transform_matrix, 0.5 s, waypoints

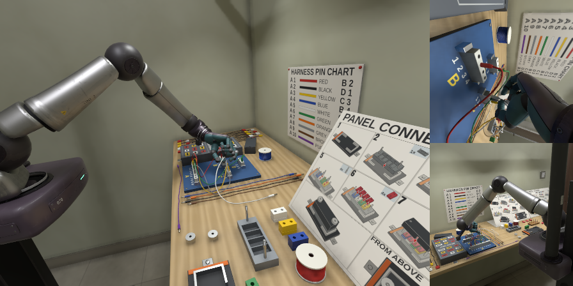R 613 177 64, 0 -79 -61, 100 0 0, 5, tips 16 34 106, 18 63 108, 6 44 68, -10 41 59, -21 40 53. Base. Camera 482 -495 405, 13 93 -35, 98 -18 -12
matrix: 0.001 1.000 0.002 0.613 0.609 0.001 -0.793 0.177 -0.793 0.002 -0.609 0.064; gripper: 0.005; thumb: 0.016 0.034 0.106; index: 0.018 0.063 0.108; middle: 0.006 0.044 0.068; ring: -0.010 0.041 0.059; little: -0.021 0.040 0.053
base: 0.000 0.000 0.000

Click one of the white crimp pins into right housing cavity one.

matrix: 0.001 1.000 0.002 0.614 0.611 0.001 -0.792 0.176 -0.792 0.002 -0.611 0.065; gripper: 0.000; thumb: 0.018 0.038 0.106; index: 0.019 0.056 0.107; middle: 0.006 0.043 0.074; ring: -0.010 0.040 0.066; little: -0.021 0.039 0.060
